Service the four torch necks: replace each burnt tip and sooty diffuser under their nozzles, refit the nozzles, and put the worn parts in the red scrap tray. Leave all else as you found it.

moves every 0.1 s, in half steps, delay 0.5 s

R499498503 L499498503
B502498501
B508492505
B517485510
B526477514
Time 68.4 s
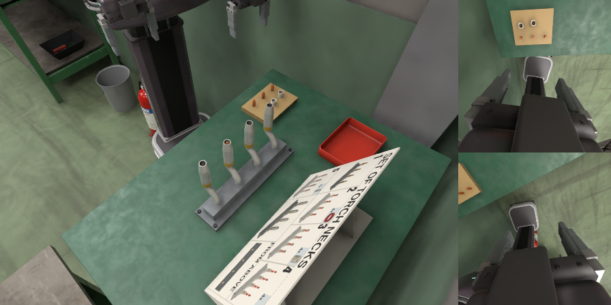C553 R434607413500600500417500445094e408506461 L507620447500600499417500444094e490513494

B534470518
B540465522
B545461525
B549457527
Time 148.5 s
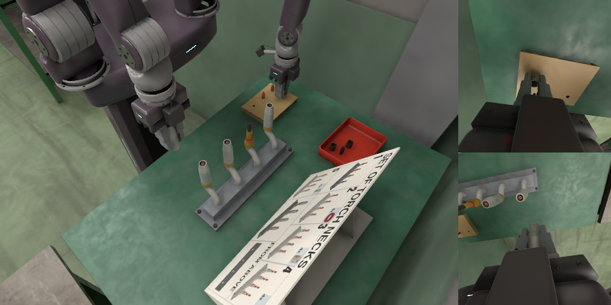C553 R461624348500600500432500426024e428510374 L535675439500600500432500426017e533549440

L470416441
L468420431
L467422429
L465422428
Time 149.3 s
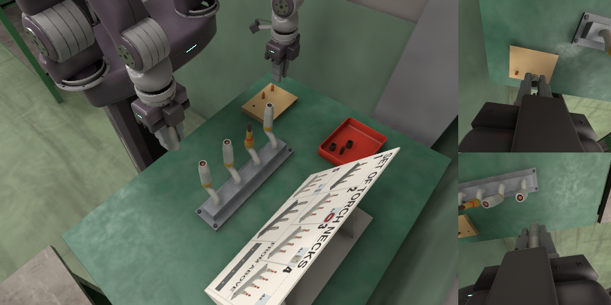C553 R461624348500600500432500426024e428510374 L529646425501600500432501426017e512523436

L458460405498500501500
L455476404
L454488402
L456496406
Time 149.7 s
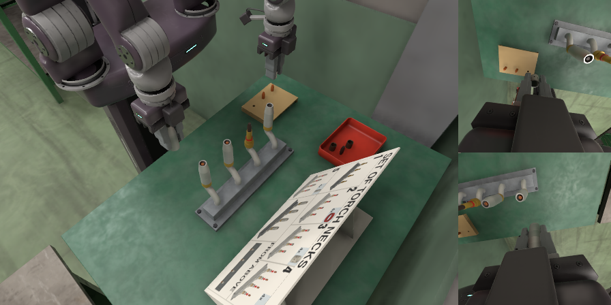C553 R460624348500600500432500426024e428510374 L521631409501600500432501426017e498514434

L459502413
L465512428
L472526447
L483544468
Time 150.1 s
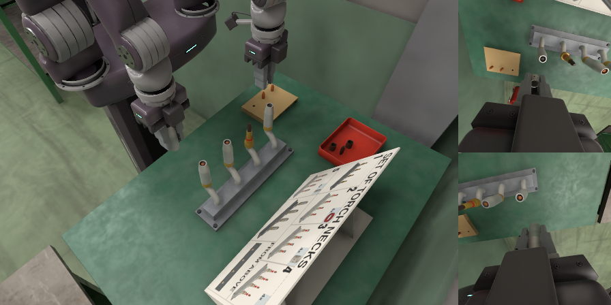C553 R460624348500600500432500426024e428510374 L512623387501600500432501426017e489513426

L492554486
L497552497
L498542501
L499528503
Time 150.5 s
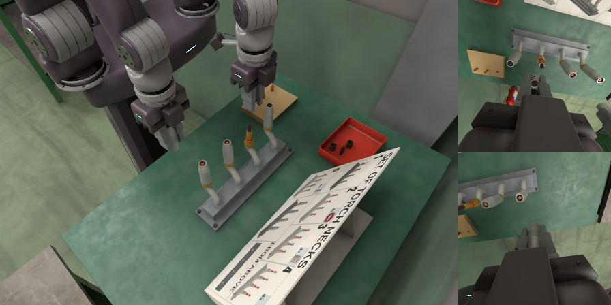C553 R460624348500600500432500426024e428510374 L505625373500600500432500426017e487517419

L499514503
L499506503
L499502503
hold
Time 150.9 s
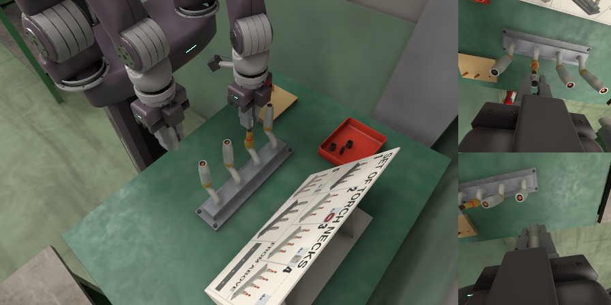C553 R460624348500600500432500426024e428510374 L504635370500600500432500426017e488523411

hold
hold
hold
hold
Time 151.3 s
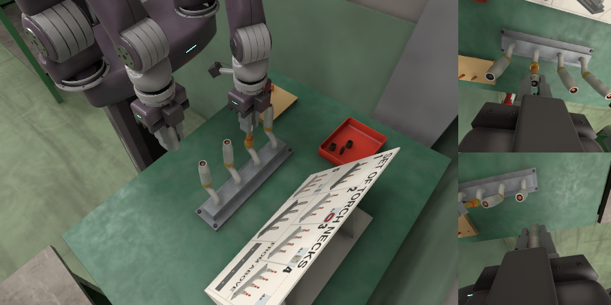C553 R460624348500600500432500426024e428510374 L504639370500600499432499426017e489526409

hold
L501502504
L501506504
L501506502
L501504502
hold
L500500504
L498500505
L495502504
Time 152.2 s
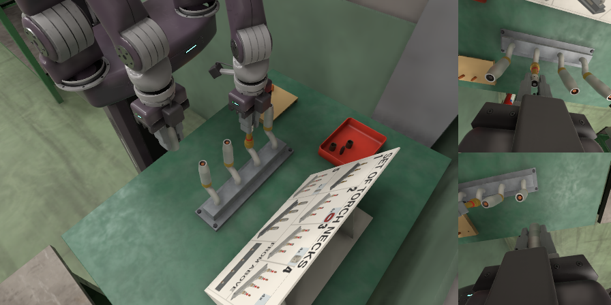C553 R460624348500600500432500426024e428510374 L504639370500600500432499426017e489526409

hold
L498502501
hold
L503498501
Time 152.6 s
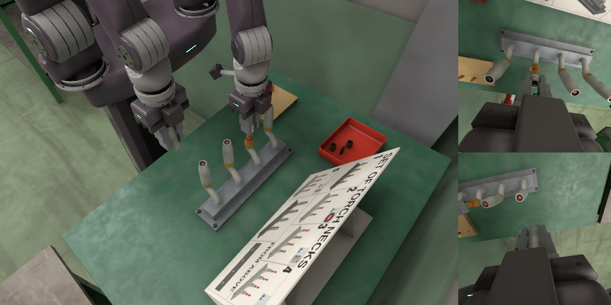C553 R460624348500600500432500426024e428510374 L504640370500600499432499426017e489526409

L501500502
L499502503
hold
hold
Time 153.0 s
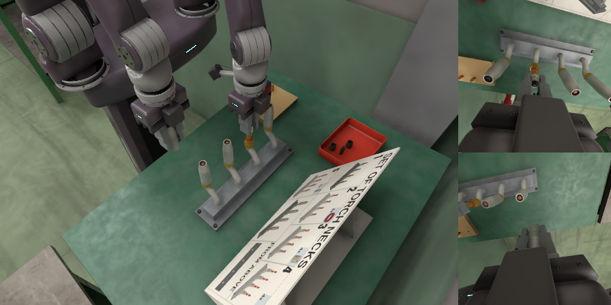C553 R460624348500600500432500426024e428510374 L504640370500600500432500426017e489527408

hold
L499510503
L499520503
L499524503
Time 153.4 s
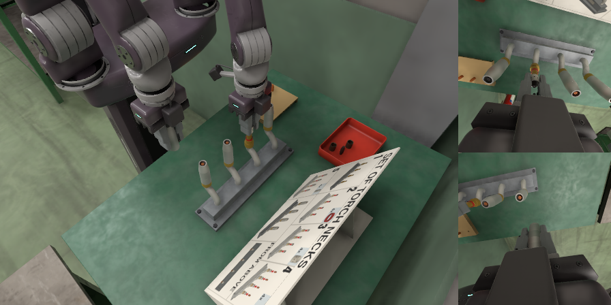C553 R460624348500600500432500426024e428510374 L504641370500600499432499426017e489527408

L499520503
L499512503
L499506503500500500514
hold
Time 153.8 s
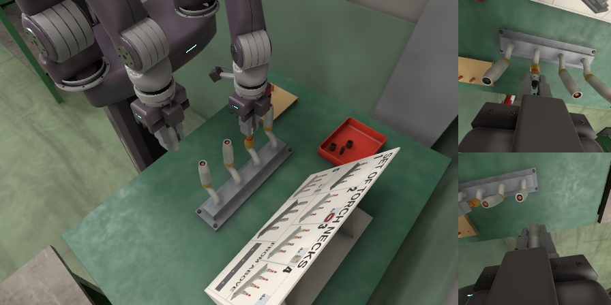C553 R460624348500600500432500426024e428510374 L504642370500600499432499426017e489528408

hold
hold
L501496502
L501486502
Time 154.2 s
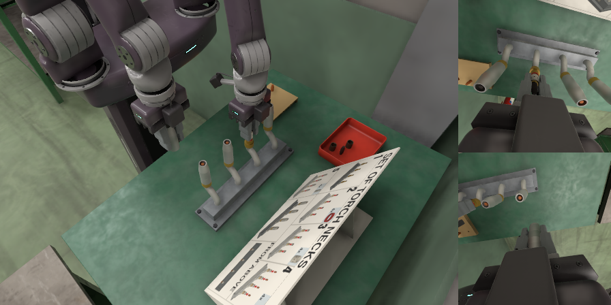C553 R460624348500600500432500426024e428510374 L504646370500600500432500426020e490530405

L499474503
L499472503
L499478503
L499486503
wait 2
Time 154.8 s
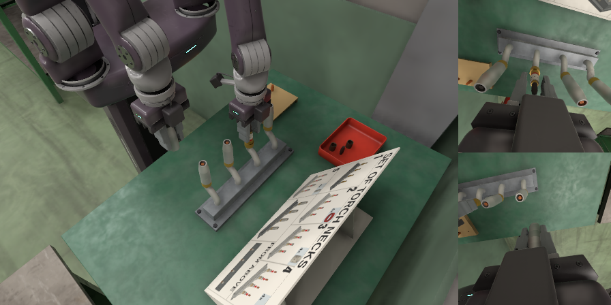C553 R460624348500600500432500426024e428510374 L504645370500600500432500426031e490529406

L499498503500500500475
hold
hold
hold
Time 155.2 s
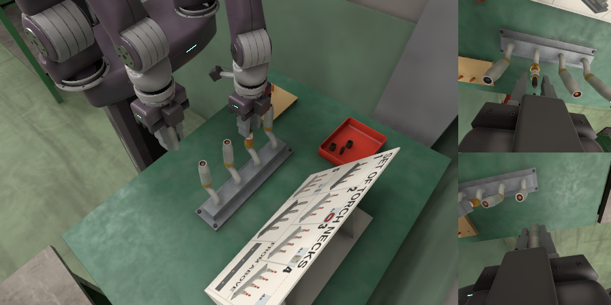C553 R460624348500600500432500426024e428510374 L504641370500600500432499426031e489527408

hold
hold
L501492502
L501484502
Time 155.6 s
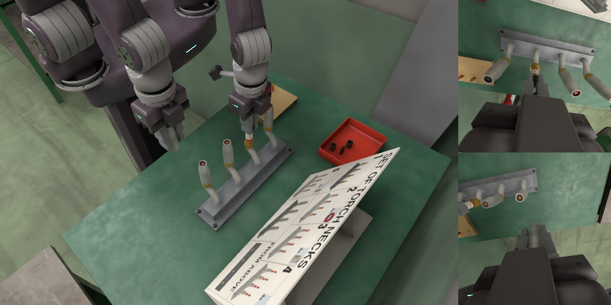C553 R460624348500600500432500426024e428510374 L504641370500600500432500426009e489527408

L501466502
L504448505
L519434510
L539432512
L568452520500500500500
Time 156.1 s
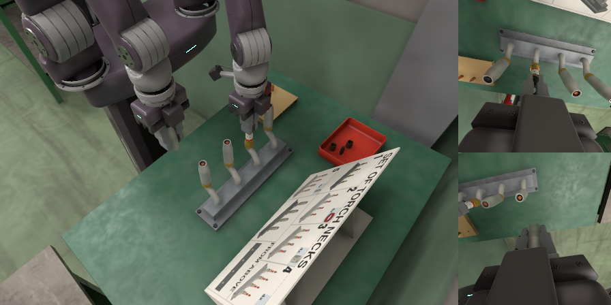C553 R460624348500600500432500426024e428510374 L504640370500600500432499426009e489527408

L593476528
L607498530
L610512532
L606528533
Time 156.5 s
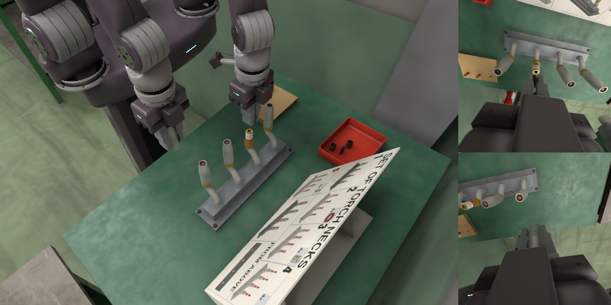C553 R460624348500600500432500426024e428510374 L505631371500600499432499426009e488521413

L601542531
L594556529
L588568527
L583574525
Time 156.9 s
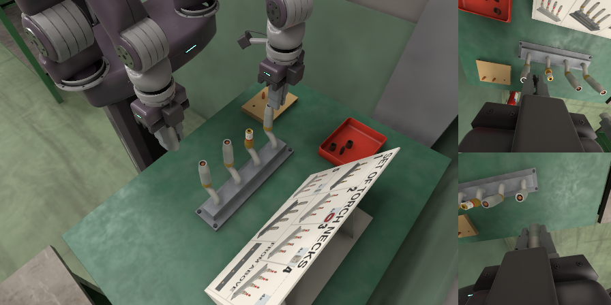C553 R460624348500600500432500426024e428510374 L523625375499600499432499426009e496520419

L581578524
L579580525
L579580525
L576576523
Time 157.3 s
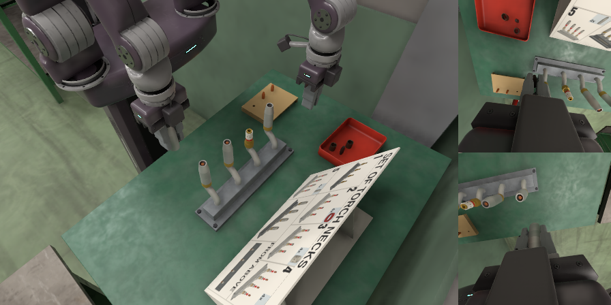C553 R460624348500600500432500426024e428510374 L544633382499600500432499426009e510528418

L568572520
L543558515
L520542507
L505520502
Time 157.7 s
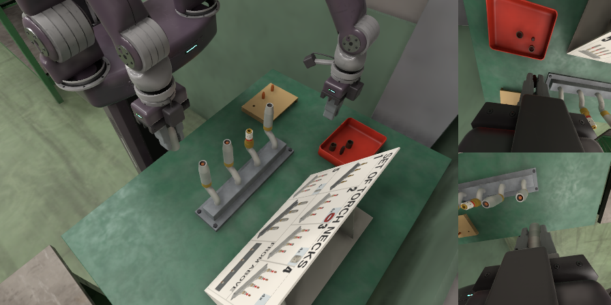C553 R461624348500600500432500426024e428510374 L561649386499600500432499426009e523543417

L500506500
hold
hold
hold
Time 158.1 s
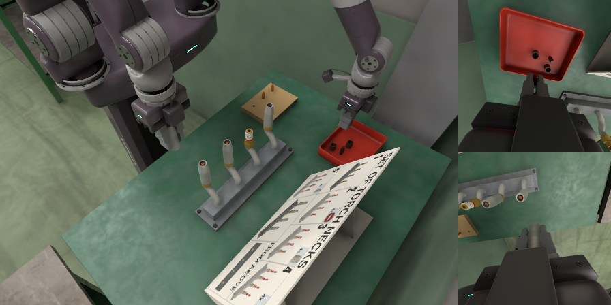C553 R461624348500600500432500426024e428510374 L575664391499600500432499426009e532559419

hold
hold
hold
hold
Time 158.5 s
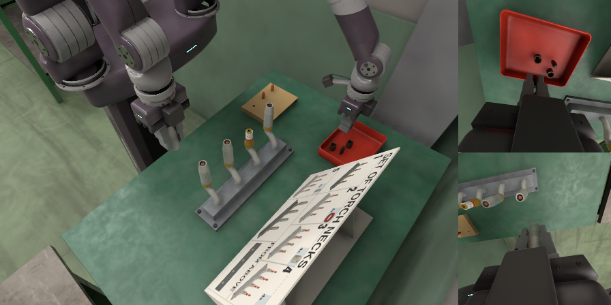C553 R461624348500600500432500426024e428510374 L576667391500600499432500426009e533561418

L497506499
L497516499
L498532501
L498542501
L498542501
L498532501
L498518501
L498506501500500500515
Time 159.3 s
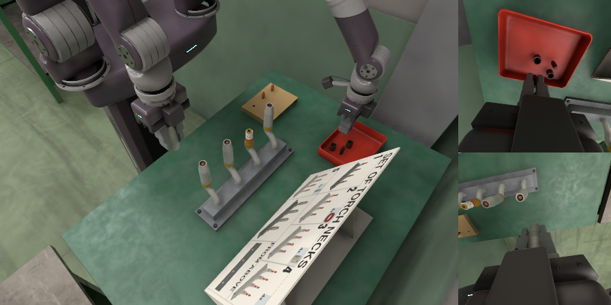C553 R461624348500600500432500426024e428510374 L576669390500600500432500426009e534565418

hold
hold
hold
L498496501
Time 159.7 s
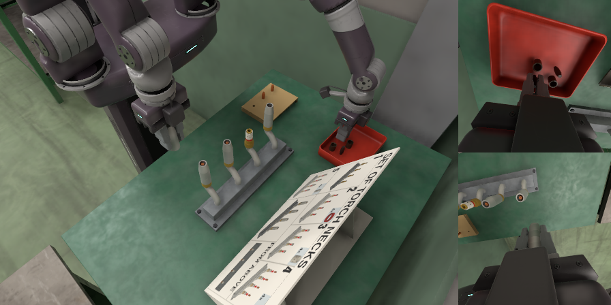C553 R461624348500600500432500426024e428510374 L576677390500600500432500426009e535570417

L498484501
L496468501
L495448504
L490436508
L474448521
